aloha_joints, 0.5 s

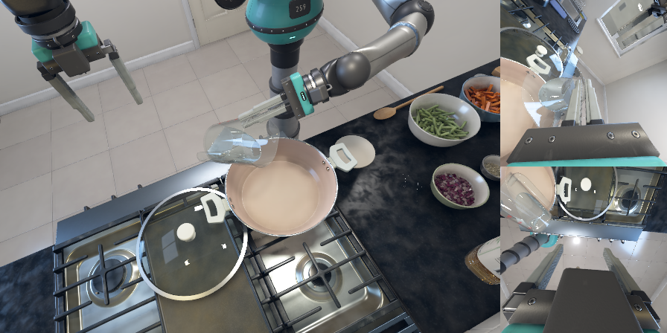R joints -1 117 7 74 115 -103 -12, 297 -515 392, -1 0 -100, 0 -100 0, 80. L joints 74 4 -77 80 -61 40 8, 360 -286 294, -21 -92 -32, -58 -15 80, 5. Torso joints 380. Camera 733 -397 720, -52 14 -84, 40 91 -9
[1.288, 0.071, -1.343, 1.397, -1.066, 0.699, 0.133, 0.07, -0.010, 2.041, 0.127, 1.284, 2.001, -1.806, -0.203, 1.00, 0.380]

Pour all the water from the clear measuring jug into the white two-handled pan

[1.108, 0.064, -1.221, 1.286, -0.931, 0.784, -0.059, 0.00, -0.008, 2.041, 0.127, 1.286, 2.000, -1.806, -0.202, 1.00, 0.380]
